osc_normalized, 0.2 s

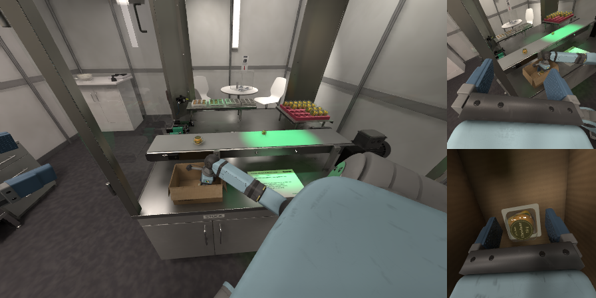R 570 -419 688, 23 24 -95, 71 -70 0, 80. L 539 6 1149, 30 -95 -7, -88 -25 -41, 94. Camera 125 -67 1317, 53 -63 -57, -76 -65 0

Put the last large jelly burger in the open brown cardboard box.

[0.000, 0.001, 0.190, 0.000, 0.000, 0.000, -0.71, 0.000, 0.000, 0.000, 0.000, 0.000, 0.000, -1.00]
